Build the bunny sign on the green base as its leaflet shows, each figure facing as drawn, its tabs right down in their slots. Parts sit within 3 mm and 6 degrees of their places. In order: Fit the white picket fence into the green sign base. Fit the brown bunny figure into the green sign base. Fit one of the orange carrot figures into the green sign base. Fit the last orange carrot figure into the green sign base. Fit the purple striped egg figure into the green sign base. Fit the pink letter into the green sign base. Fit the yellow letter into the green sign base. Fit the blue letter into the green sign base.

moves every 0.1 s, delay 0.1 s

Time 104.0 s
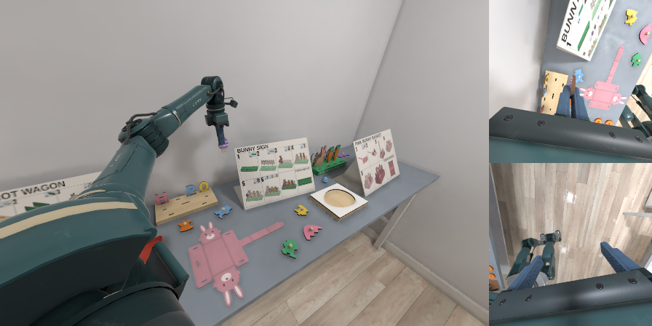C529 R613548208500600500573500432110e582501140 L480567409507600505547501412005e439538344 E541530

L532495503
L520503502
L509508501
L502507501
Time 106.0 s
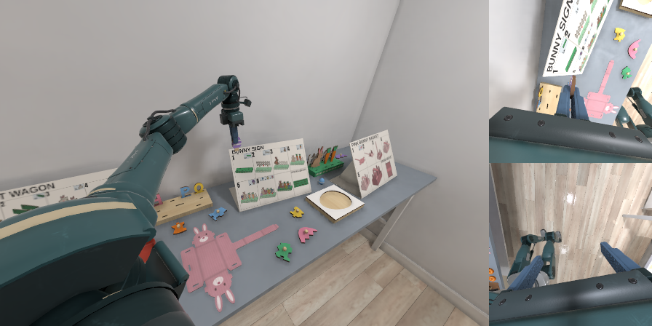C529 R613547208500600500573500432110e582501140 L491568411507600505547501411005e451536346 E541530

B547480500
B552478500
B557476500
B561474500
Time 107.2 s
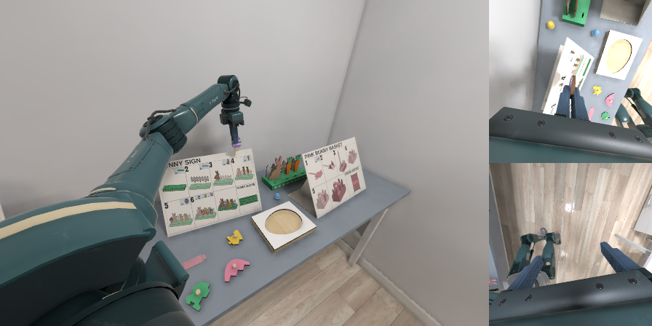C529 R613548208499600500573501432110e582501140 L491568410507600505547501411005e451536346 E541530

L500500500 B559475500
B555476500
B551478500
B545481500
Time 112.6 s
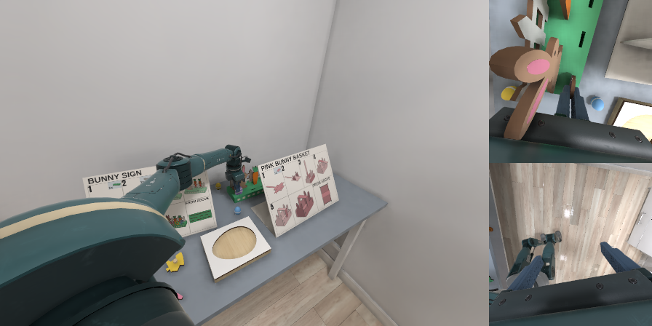C529 R613548208499600500573501432110e582501141 L492634412507600505547501412005e452563345 E541530

L500501500
hold
hold
hold
L500500500
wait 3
L500500500500500500515
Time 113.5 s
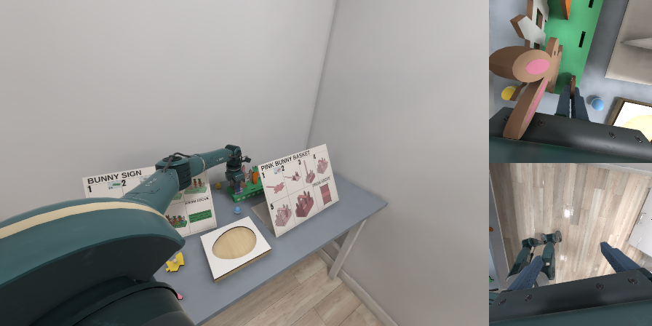C529 R613548208499600500573501432110e582501140 L492633411507600505547501412005e452563344 E541530

L500500500500500500513
hold
hold
hold
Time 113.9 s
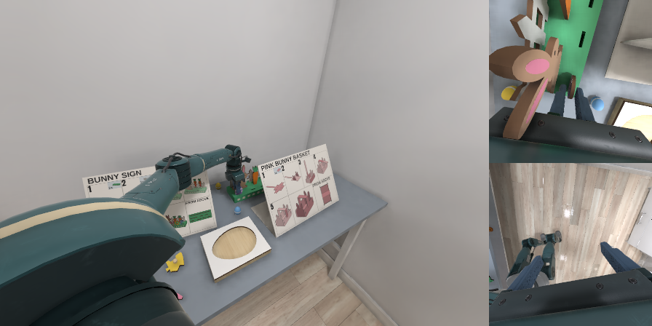C529 R613548208499600500573501432110e582501140 L492633411507600505547501412018e452563344 E541530

hold
L501491500
L501480499
L500467499
L498457500
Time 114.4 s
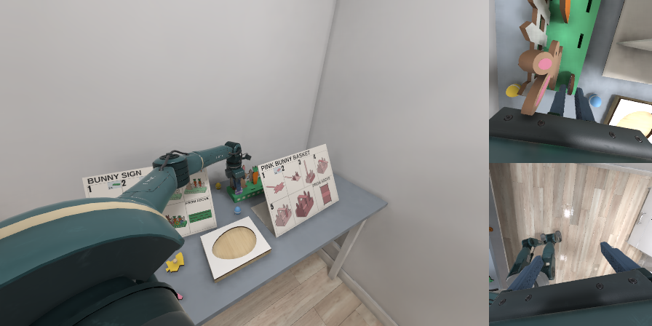C529 R613548208499600500573501432110e582501140 L492628411507600505547501412018e450562345 E541530

L493450500
L489447499
L486447498499500501500
L484448498
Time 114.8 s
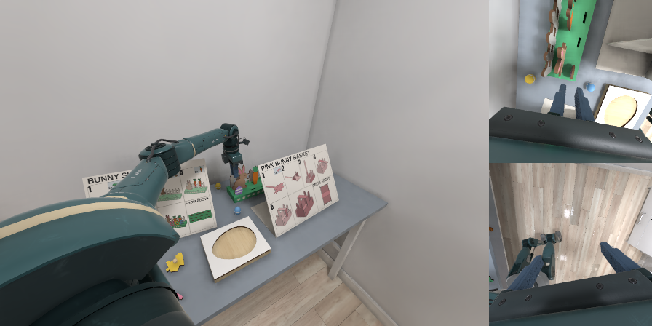C529 R613548208499600500573501432110e582501140 L489607411507600505547502412018e444554345 E541530

L481451498499500501500
L478453498499500502500
L473457496
L469461495499500502500
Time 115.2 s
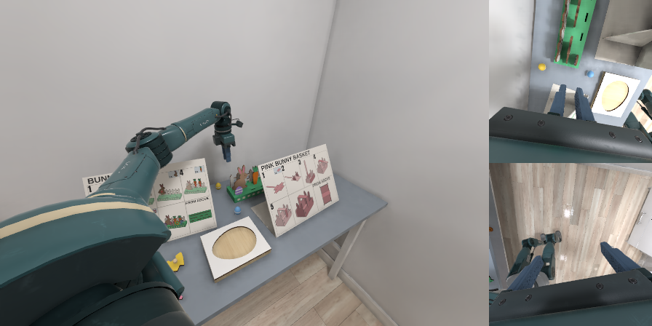C529 R613548208499600500573501432110e582501140 L481587410505600504547502412018e440546344 E541530

L464464494499500502500
L462467493498500502500
L460471493498501503500
L460477494
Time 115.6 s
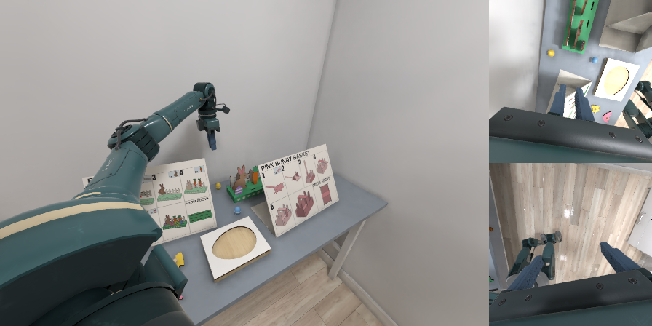C529 R613548208499600500573501432110e582501140 L466572407502600503547501412018e433541342 E541530

L464487496499500502500
L471497497499500502500
L483505497
L493509498
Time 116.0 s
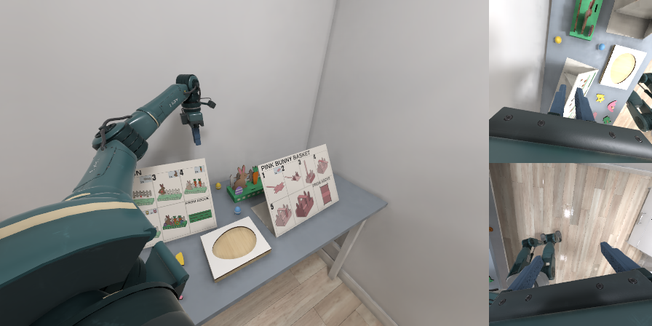C529 R613548208499600500573501432110e582501140 L452567406500600501547501411018e428539340 E541530

L499507499
hold
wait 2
B497502500
B491504500
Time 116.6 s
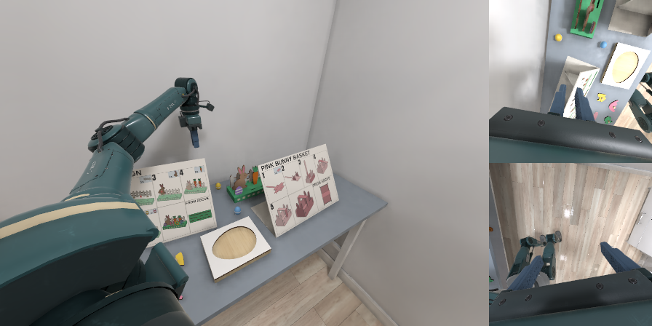C529 R613548208499600500573501432110e582501140 L451570405499600501546501411018e426540339 E541530

B483507500
B476510500
B469514500
B463517500
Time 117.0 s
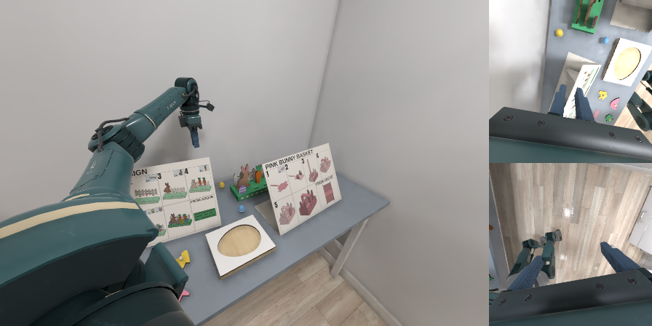C529 R612548208499600500573501432110e582501140 L451570405499600501546501411018e425540339 E541530

B457519501
B452521501
B447523500
B443525500
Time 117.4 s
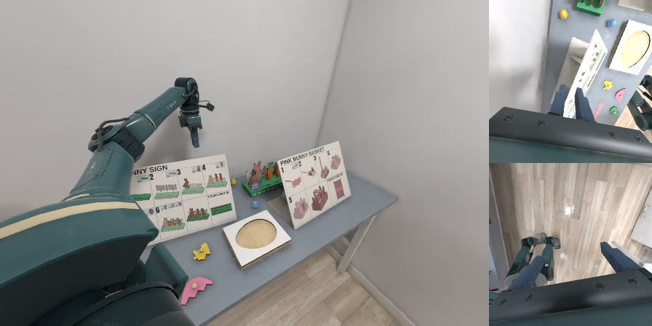C529 R612548208499600500573501432110e582501140 L451570405499600501546501411018e425540339 E541530

B439527500
B437528501
B434529500
B433530500
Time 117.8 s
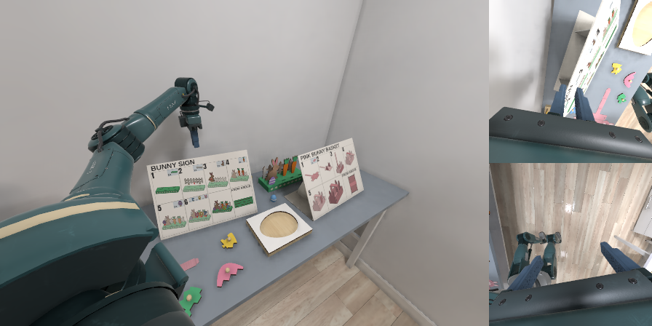C529 R613548208499600500573501432110e582501140 L451570405499600501546501411018e426540339 E541530

B432531500
B432530501
B432530501
B434529501
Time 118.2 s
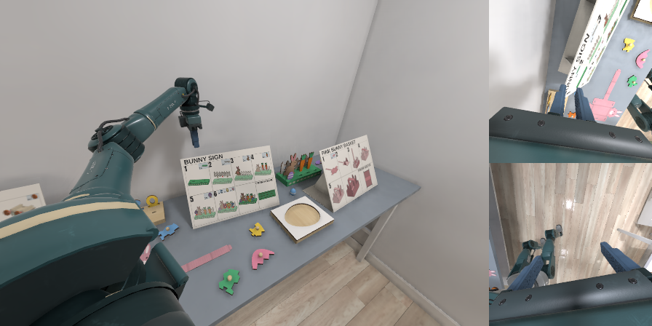C529 R613548208499600500573500432110e582501140 L451570405499600501546501411018e426540339 E541530

B436528500
B439527500
B443526500
B447524500
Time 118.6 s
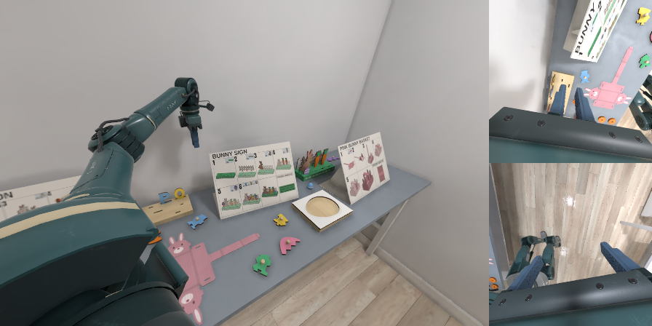C529 R613548208500600500573500432110e582501140 L451570405499600501546501411018e426540339 E541530

B452521500
B457518501
B463516501
B469514500
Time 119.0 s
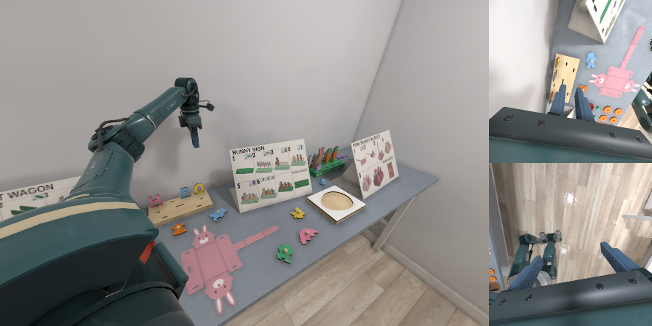C529 R613547208500600500573500432110e582501140 L451570405499600501546501411018e426540339 E541530

B476511500
B483508500
B490504500
hold
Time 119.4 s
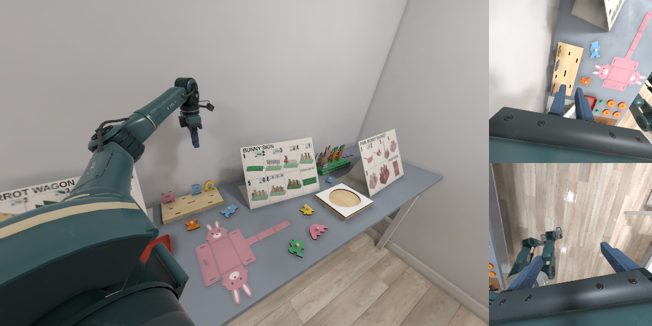C529 R613547208500600500573500432110e582501140 L451570405499600501546501411018e426540339 E541530

hold
hold
hold
hold
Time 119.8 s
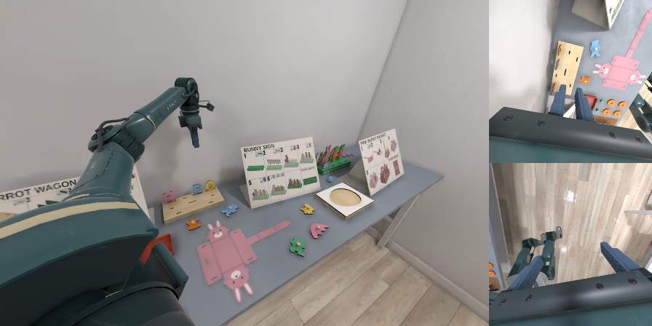C529 R612548208499600500573501432110e582501140 L451570405499600501546501411018e425540339 E541530

L494503500
L487507499
L477518498
L472528496
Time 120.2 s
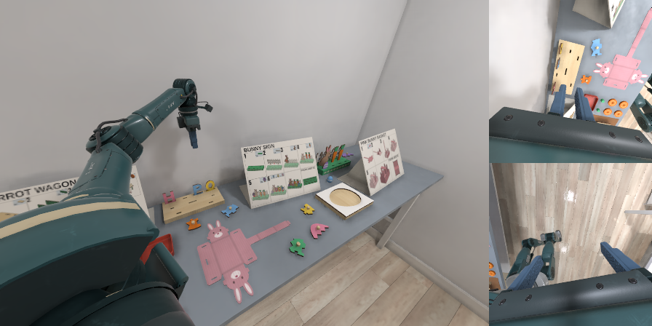C529 R613548208499600500573501432110e582501140 L448571405499600501547501412018e424541338 E541530

L468536495
L469540495
L469540496
L469540497
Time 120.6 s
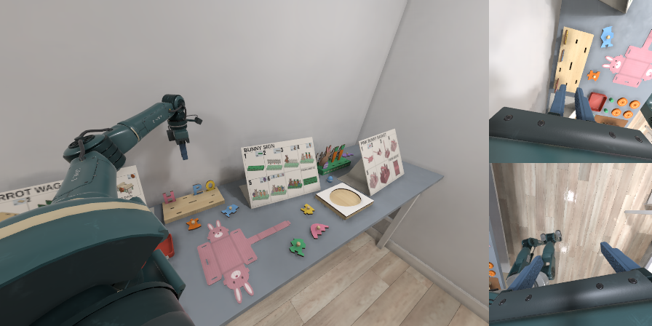C529 R613548208499600500573501432110e582501140 L436585404499600501546501411018e415544332 E541530

L469541497
L471542497
L473542497
L475541497
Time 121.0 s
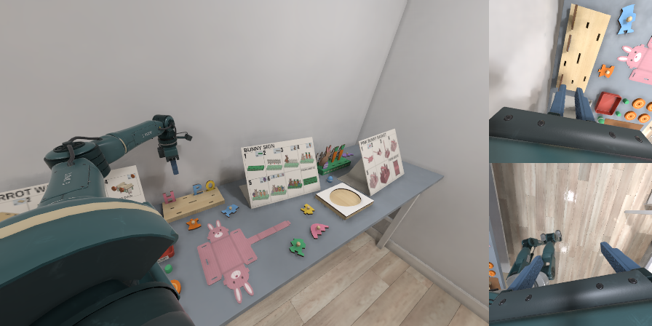C529 R613548208499600500573501432110e582501140 L424602402499600501546501411018e409546328 E541530

L480536499
L485530501
L492521501
L497514500
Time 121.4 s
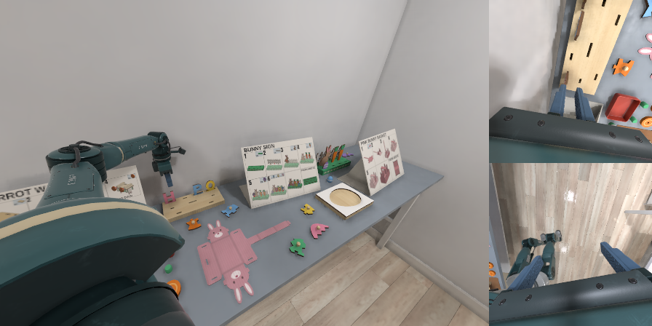C529 R613548208499600500573501432110e582501140 L415618402499600501546501411018e409548328 E541530

L499506499
hold
L500500500
hold
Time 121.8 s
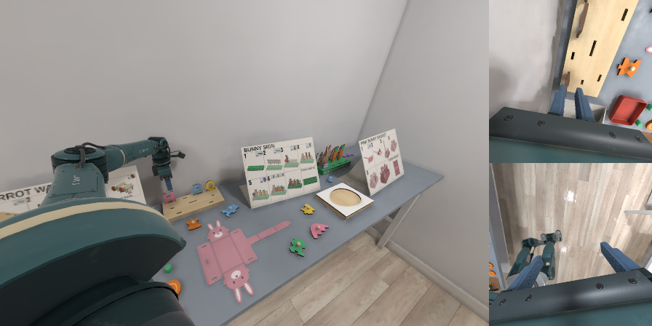C529 R613548208499600500573501432110e582501140 L414621402499600501546501411018e409549328 E541530

hold
hold
hold
L501500500
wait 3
L499509502
L498518504
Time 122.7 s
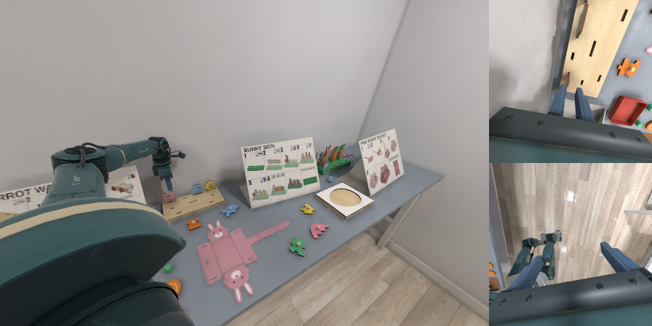C529 R613548208499600500573501432110e582501140 L414621402499600501546501411018e409549328 E541530

L499523504
L499522502
L500518501
L499513500
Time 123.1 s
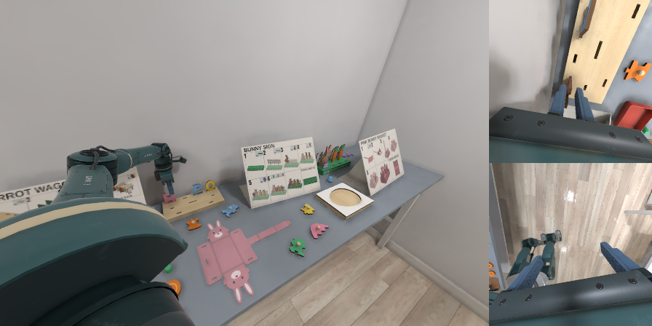C529 R613548208499600500573501432110e582501140 L414630403499600501546501411018e413552331 E541530

L500507500
L499502500
hold
L500499500500501500482
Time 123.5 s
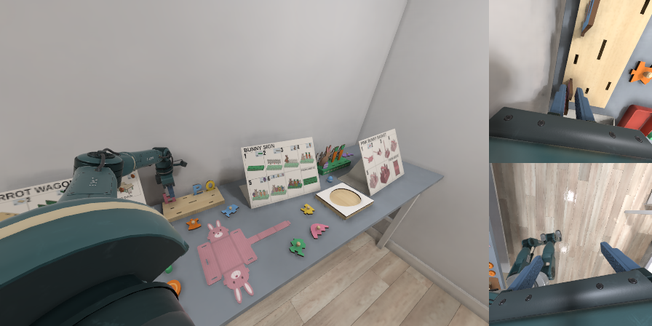C529 R613548208499600500573501432110e582501140 L414633403499600501546501411018e414553331 E541530

hold
L500500500500500500500
hold
hold
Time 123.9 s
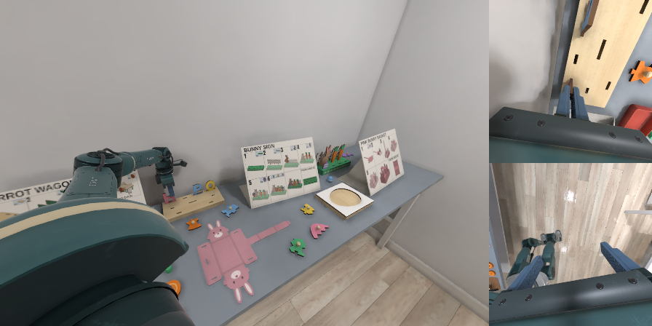C529 R613548208499600500573501432110e582501140 L414633403499600501546501411005e414553331 E541530

hold
L501493500
L502485499
L504476499
L509470500
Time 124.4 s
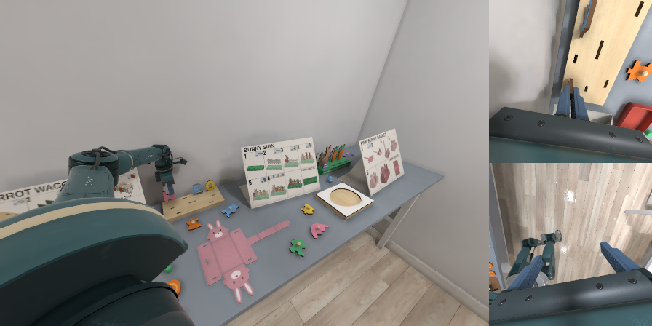C529 R613548208499600500573501432110e582501140 L414629403499600501546502411005e413552331 E541530

L516464501
L523460500
L528456499
L532455499
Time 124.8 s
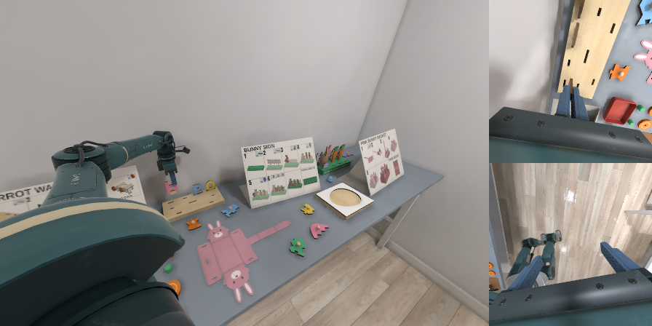C529 R613548208499600500573500432110e582501140 L421613403499600502546502411005e410548329 E541530

L533456499
L533458499
L535459500
Re500500500 L537460500e516493512
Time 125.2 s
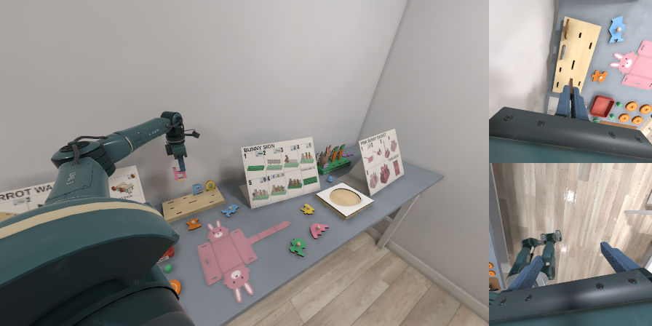C529 R613548208499600500573500432110e582501140 L435595402499600501546502411005e411546330 E541530

L539460500
L539460500
L539463499
L539466499
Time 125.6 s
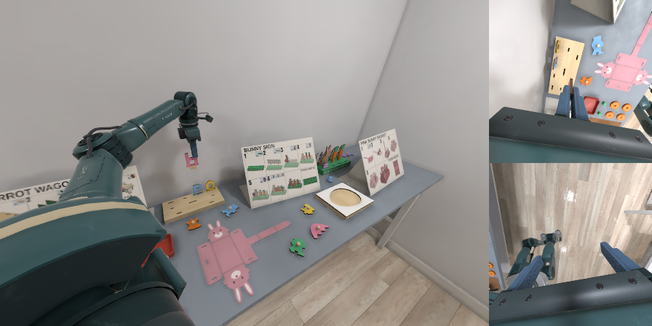C529 R613548208499600500573500432110e582501140 L451578402499600501546502411005e419543335 E541530

L539468499
L537469498
L532474498
L527482498
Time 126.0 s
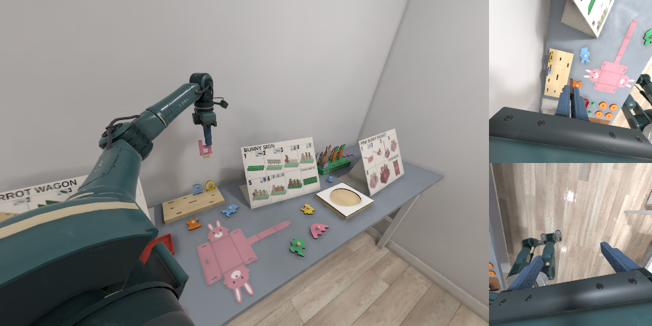C529 R613548208499600500573500432110e582501140 L467565401499600501546501411005e430539341 E541530

L517495499
L508505499
L503507500
hold
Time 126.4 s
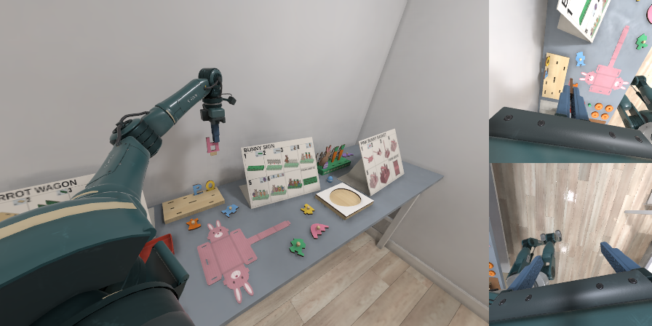C529 R613548208499600500573501432110e582501140 L473563401499600501546502411005e435538343 E541530

hold
hold
B502499500
B506498500
L500500500500499500500 B511495500
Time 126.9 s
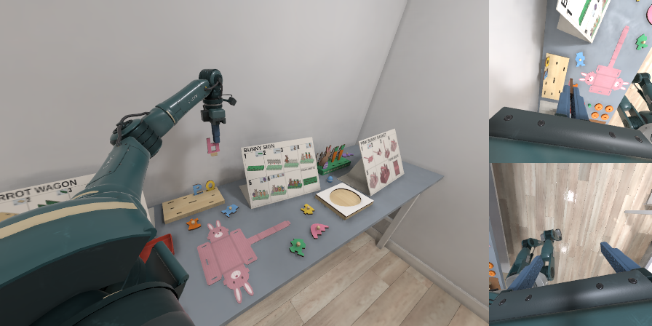C529 R613548208500600500573501432110e582501140 L473563401499600501546501411005e436538343 E541530

B517492500
B523489500
B529487500
B535485500
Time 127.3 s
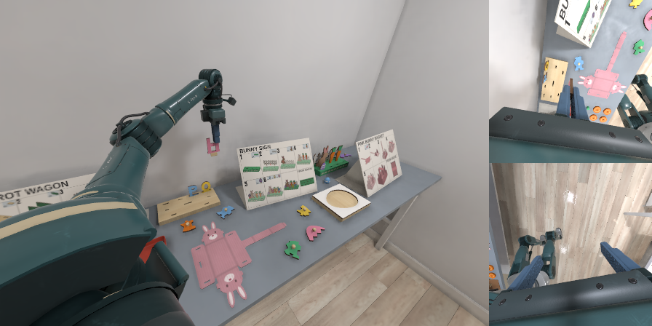C529 R613547208500600500573500432110e582501141 L473563401499600501547501412005e436538343 E541530

B540483500
B544480500
B548478499
B553476499
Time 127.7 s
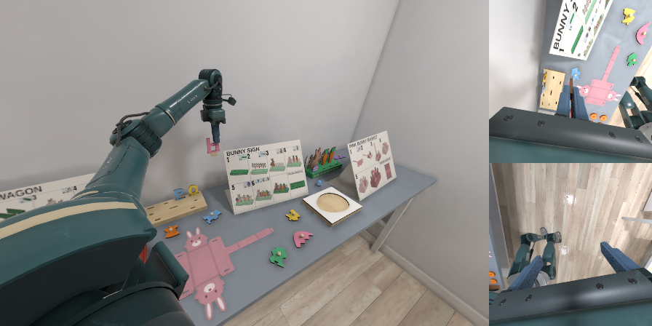C529 R613547208500600500573500432110e582501140 L473563401499600501547501412005e435538343 E541530

B557475500
B560474500
B563472500
B565471500
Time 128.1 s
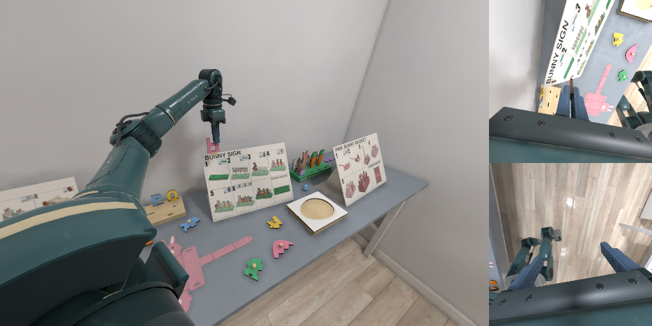C529 R613548208500600500573501432110e582501140 L473563401499600501547501412005e435538343 E541530

B567470500
B568470499
B570469499
B570469500
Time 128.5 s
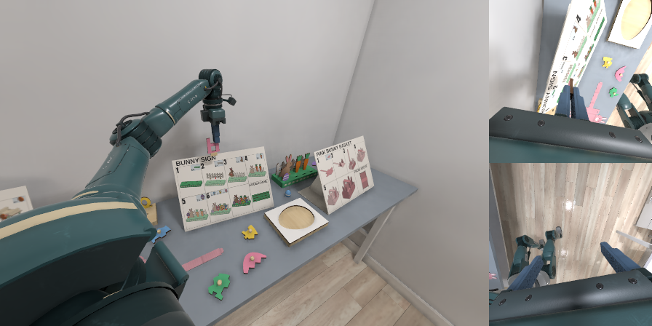C529 R613548208500600500573501432110e582501140 L473563401499600501547501412005e435538343 E541530

B569469500
B568469500
B567470500
B566471500
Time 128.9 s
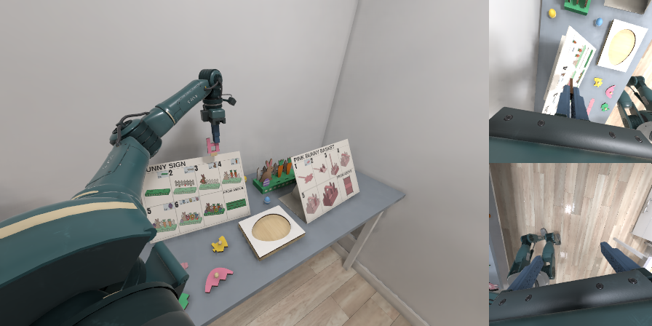C529 R613548208499600500573501432110e582501140 L473563401499600501547501412005e435538343 E541530

B563472499
B560473499
B557475500
B554477500
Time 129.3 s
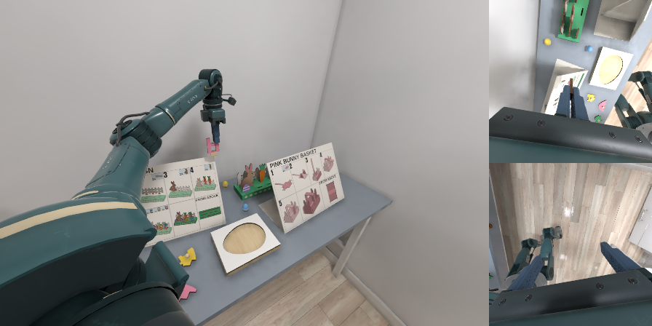C529 R613548208499600500573501432110e582501140 L473563401499600501547501412005e435538342 E541530

B549478500
B544480500
B540482500
B535485500
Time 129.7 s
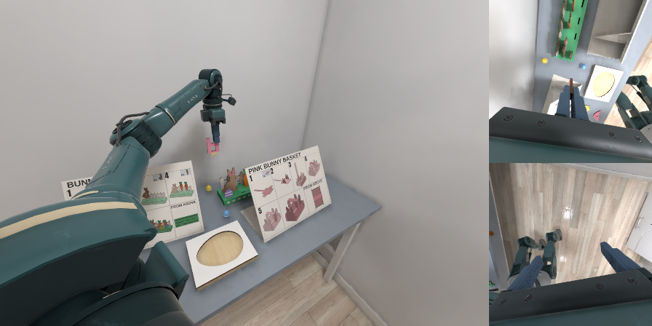C529 R612548208499600500573501432110e582501140 L473563401499600501547501412005e435538342 E541530

B529487500
B523489500
B518492499
B512495500
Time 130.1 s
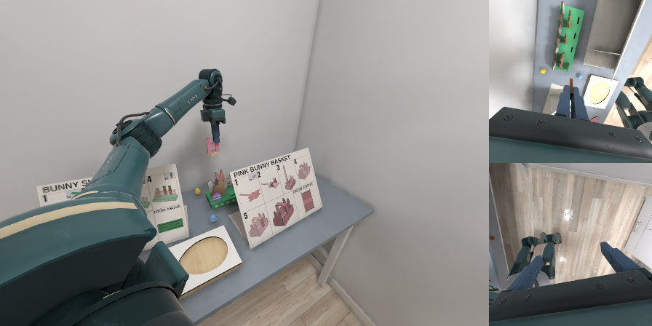C530 R612548208499600500573501432110e582501140 L473563401499600501547501412005e435538342 E541530

B506498500
hold
hold
hold
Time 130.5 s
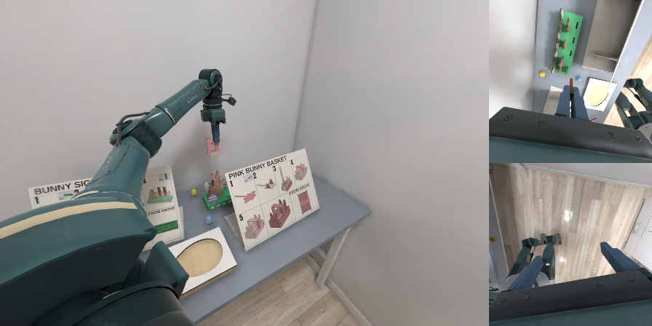C529 R613548208499600500573501432110e582501140 L473563401499600501547501412005e435538342 E541530

hold
L503505502
L506512503
L510525505
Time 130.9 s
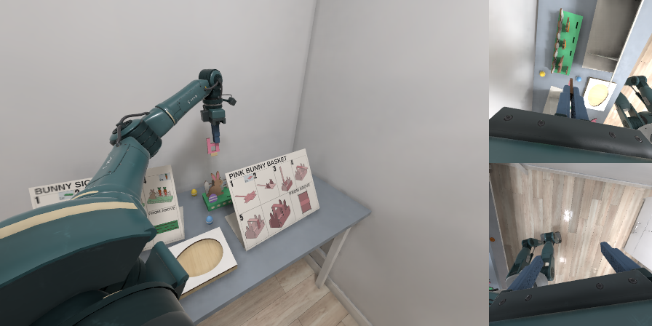C529 R613548208499600500573501432110e582501140 L474564401499600501547501412005e435538343 E541530

L511537507
L511545508
L510548507
L510549506
